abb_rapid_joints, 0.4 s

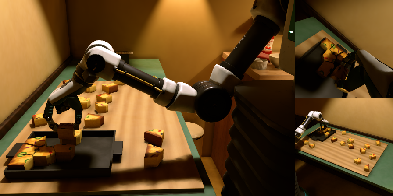R joints 29 -6 88 -5 -80 -2, 584 -185 94, 0 0 -100, 100 4 0, 38, tips 15 19 124, 24 72 125, 6 72 125, -10 43 56, -22 42 51. Torso joints 422. Base. Camera 400 508 439, -6 -93 -36, -100 6 1
MoveAbsJ [28.9,-6.5,88.3,-5.3,-79.8,-1.9], vmax, fine, tool0;
g_MoveTo 38.4;
Set_thumb [15.2,18.5,124.4];
Set_index [23.7,71.8,125.2];
Set_middle [6.1,72.2,125.0];
Set_ring [-10.0,43.1,55.9];
Set_little [-21.8,41.7,50.8];
Set_torso [422.5];
Set_base [0.0,0.0,0.0];

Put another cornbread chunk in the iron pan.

MoveAbsJ [27.7,-6.9,88.4,-6.1,-78.4,-2.2], vmax, fine, tool0;
g_MoveTo 23.8;
Set_thumb [15.9,27.5,122.6];
Set_index [22.8,66.6,124.3];
Set_middle [5.6,68.1,124.0];
Set_ring [-10.1,43.3,55.7];
Set_little [-21.3,41.3,51.3];
Set_base [0.0,0.1,0.0];
